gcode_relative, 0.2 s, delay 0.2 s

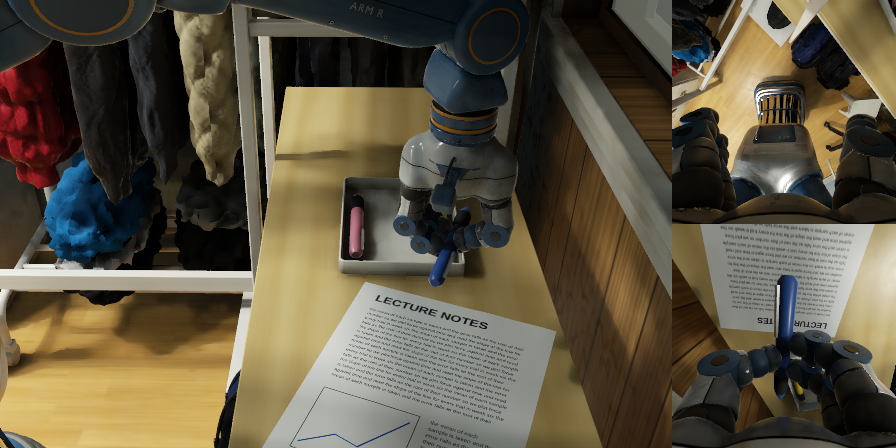R 493 -537 112, 0 0 -100, -43 90 0, 5, tips 0 -14 107, 15 13 110, -15 13 110. L 444 -55 269, 0 0 -100, 0 -100 0, 115, tips 0 72 116, 15 -71 117, -15 -71 117. Camera -24 -902 547, 58 59 -56, 72 -70 0

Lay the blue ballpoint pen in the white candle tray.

T1 G91 G1 X26.3 Y38.4 Z-6.3 A-0.1 B0.1 C5.3 S0.0
